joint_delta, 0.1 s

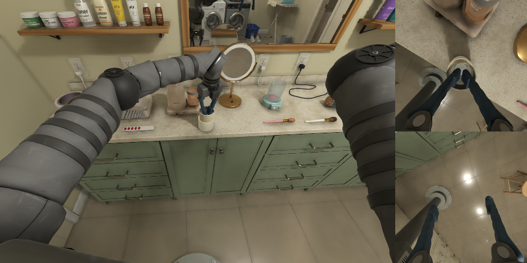R joints 101 -8 68 106 18 140 22, 351 -531 308, 0 0 -100, 0 -100 0, 124. L joints 91 8 -96 52 -123 103 -129, 689 68 93, 8 6 -99, 62 -79 0, 4. Camera 100 13 568, 69 12 -71, 17 -99 0

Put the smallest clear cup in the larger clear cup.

L496500500499499496502504
